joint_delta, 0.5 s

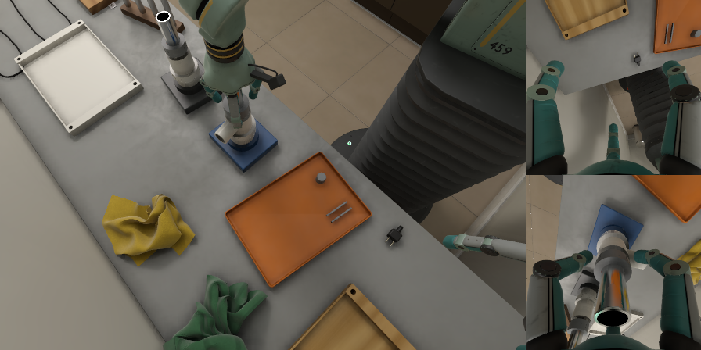R joints 108 71 -101 109 -121 114 -162, 426 -407 1020, 1 -1 -100, 95 -31 1, 68, tips 0 -42 147, 36 21 147, -37 21 147. L joints 111 27 -90 98 -111 119 -59, 477 105 1121, 0 0 -100, 0 -100 0, 142, tips 0 82 147, 71 -41 147, -71 -41 147. Torso joints 375. Base. Camera 657 -151 1511, -26 -22 -94, -59 81 -3

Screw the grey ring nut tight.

R501500499499500501497488t500507500i495497500m507497500 B500500500
